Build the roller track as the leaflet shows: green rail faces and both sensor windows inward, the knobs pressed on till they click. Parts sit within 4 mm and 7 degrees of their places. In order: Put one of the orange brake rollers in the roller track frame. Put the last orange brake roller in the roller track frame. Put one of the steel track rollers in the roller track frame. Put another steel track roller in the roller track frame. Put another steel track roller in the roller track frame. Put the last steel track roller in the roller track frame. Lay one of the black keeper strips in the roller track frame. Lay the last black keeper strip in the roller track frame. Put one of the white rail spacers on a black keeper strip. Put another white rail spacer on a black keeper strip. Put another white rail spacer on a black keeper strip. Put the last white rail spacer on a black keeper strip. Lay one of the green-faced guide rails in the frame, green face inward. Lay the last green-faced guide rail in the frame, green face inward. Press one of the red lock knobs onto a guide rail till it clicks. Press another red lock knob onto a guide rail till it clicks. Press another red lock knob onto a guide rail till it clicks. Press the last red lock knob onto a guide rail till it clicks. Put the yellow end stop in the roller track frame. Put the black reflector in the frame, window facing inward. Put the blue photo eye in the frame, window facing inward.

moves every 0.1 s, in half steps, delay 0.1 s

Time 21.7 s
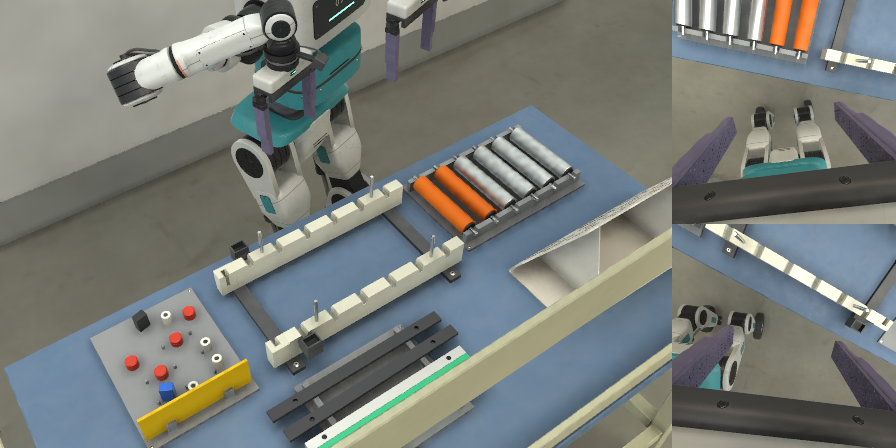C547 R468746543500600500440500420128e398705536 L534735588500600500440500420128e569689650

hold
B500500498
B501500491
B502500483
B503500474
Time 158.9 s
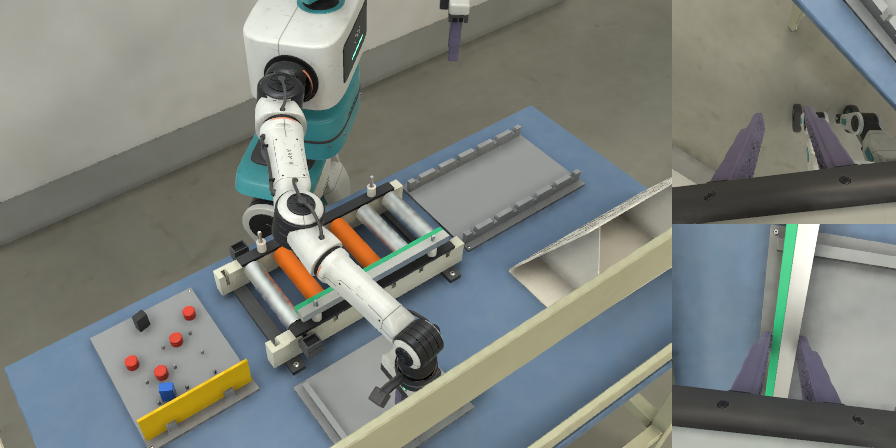C547 R523807408500600500446500584031e476728465 L569774652500600500489500401052e541712721

hold
R500488500
R500468500
R502446499
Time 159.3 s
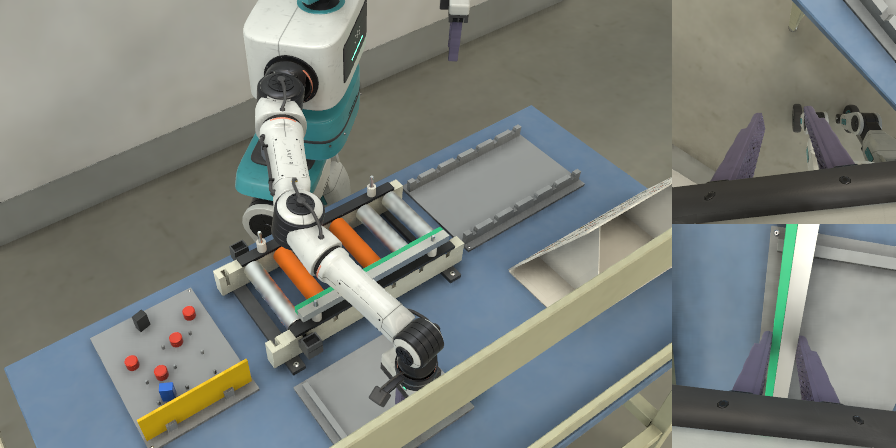C547 R523804408500600500445500584031e475727465 L569774652500600500489500401052e541712721

R501432502
R501434502
R500448500
R500468500
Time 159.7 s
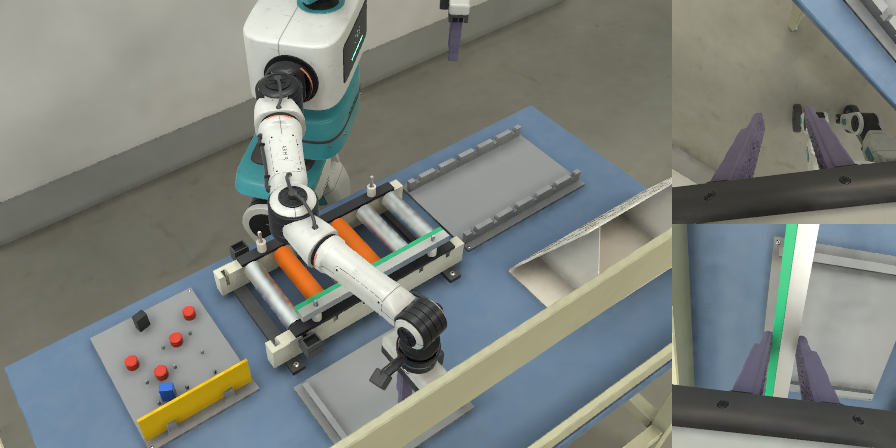C547 R523791408500600500445500584031e474723465 L569774652500600500489500401052e541712721

hold
R500496500
hold
hold
R495476512500498500500
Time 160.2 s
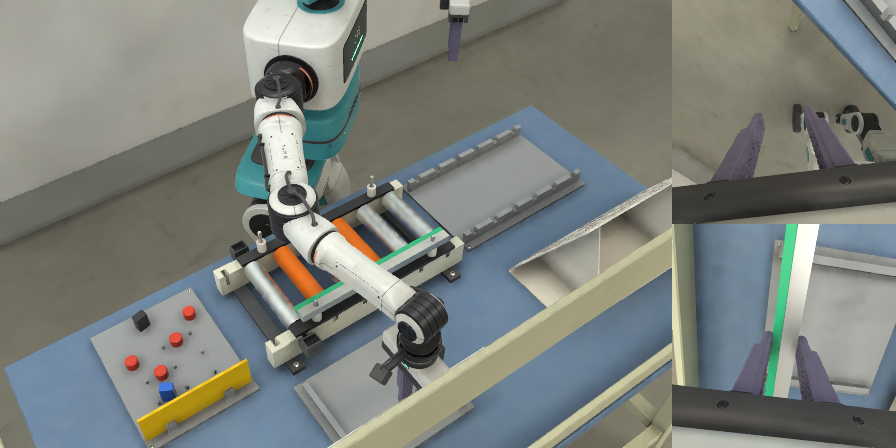C547 R523789408500600500445500584031e474723465 L569774652500600500489500401052e541712721

R487454527500494500500
R471446550500492500500
R459454574502492499500
R455464588502490499500
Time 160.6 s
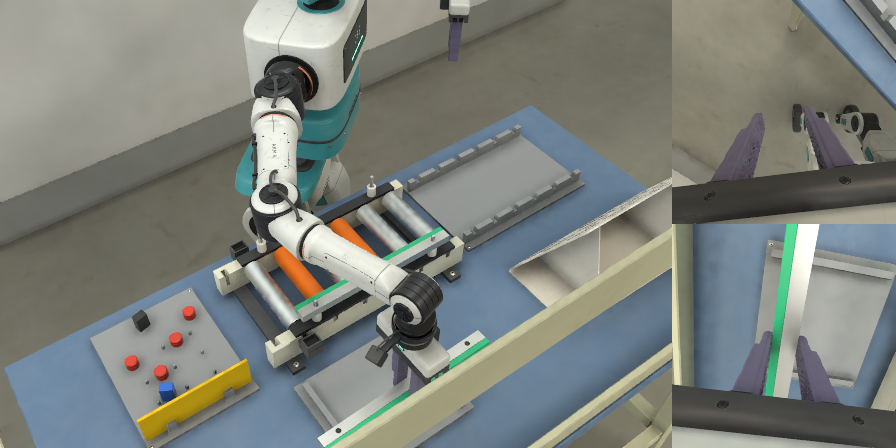C547 R519780416500600499442501581031e459722465 L569774652500600500489500401052e541712721

R454474593502490499500
R455480596502490501500
R458486598504490501500
R463490601504490501500
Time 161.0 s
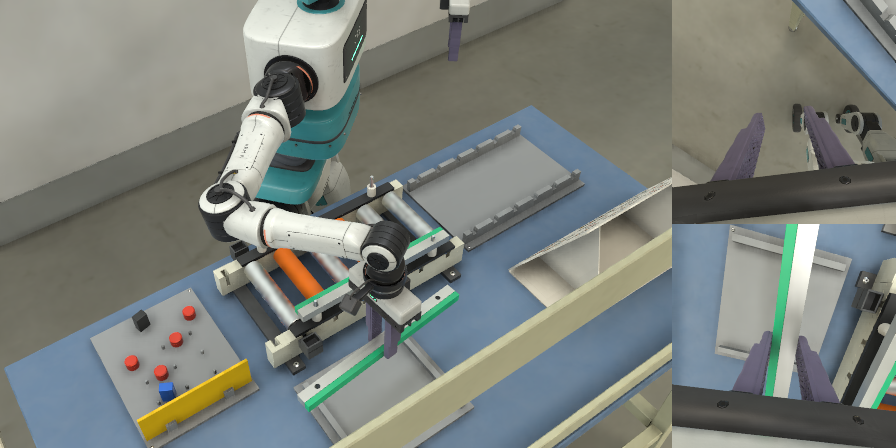C547 R509775436500600499436501576031e440724468 L569774652500600500489500401052e541712721

R465492602502490501500
R474494603502490499500
R481496606504490499500
R492498607504490501500
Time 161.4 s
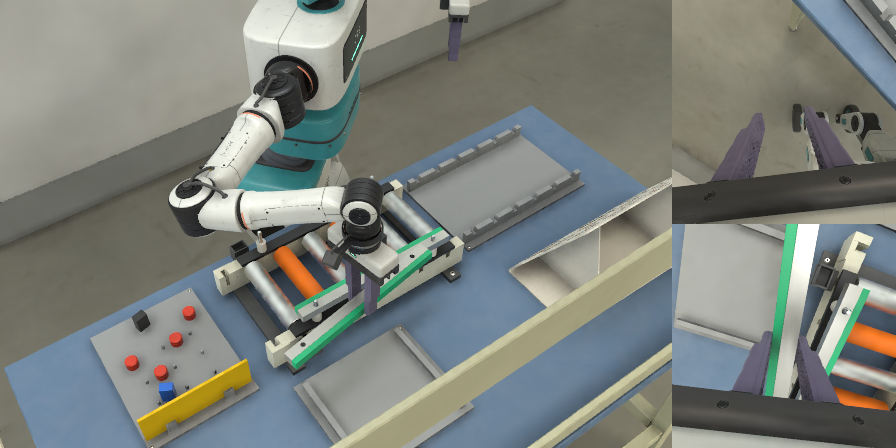C547 R502774458501600499430502571031e429725473 L569774652500600500489500401052e541712721

R502500608502490501500e502506501
R514500606502490501500e520504490
R526498603502490501500
R538500601502488501500
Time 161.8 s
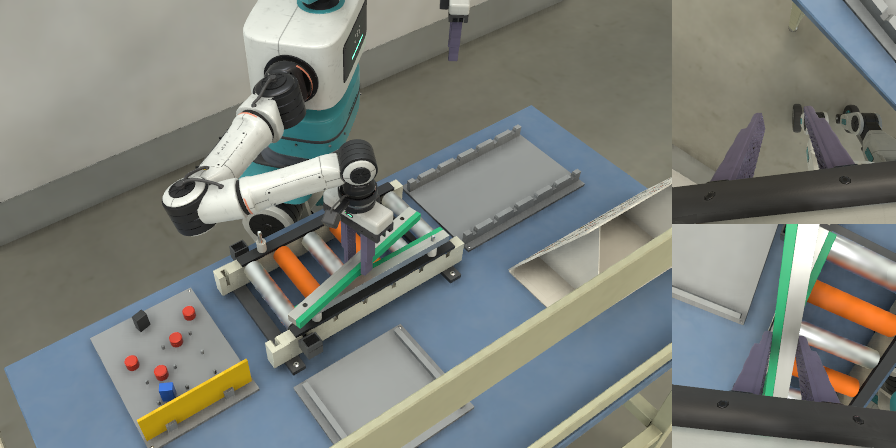C547 R503774482500600499425501566031e433725471 L569774652500600500489500401052e541712721

R550500598504488499500
R560498591504490499500
R565498587502490499500
R572500583502490499500e625478484
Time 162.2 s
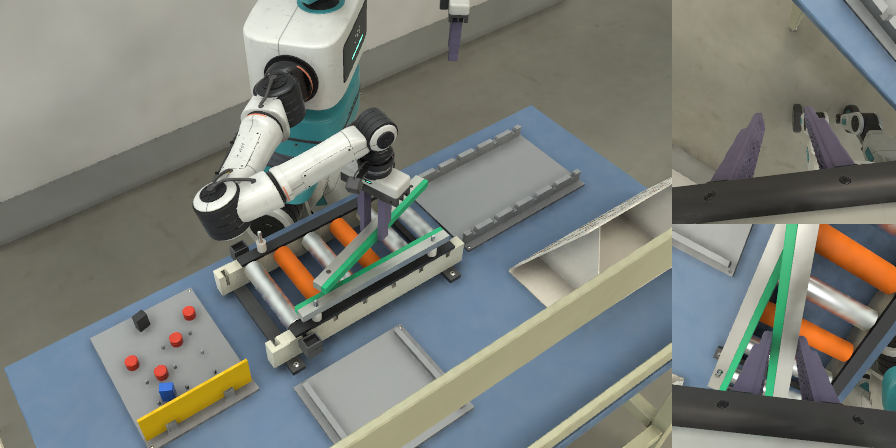C547 R514774502500600499420500560031e454721465 L569774652500600500489500401052e541712721

R576500580502490499500e626470496
R578498575502490499500e625474507
R581498570502490499500e622482518
R583498570502490499500e617484528
